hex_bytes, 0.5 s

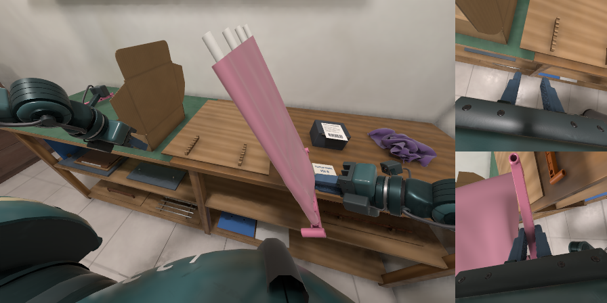R 206 309 232, -62 51 59, 54 83 -15, 15. L -267 283 343, 16 84 52, 96 -1 -27, 36. Base. Head 15 42. Camera 433, 0 67 74, 100 0 0

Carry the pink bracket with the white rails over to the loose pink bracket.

800800800800800800FFF800800800800800800AD1702862801800800
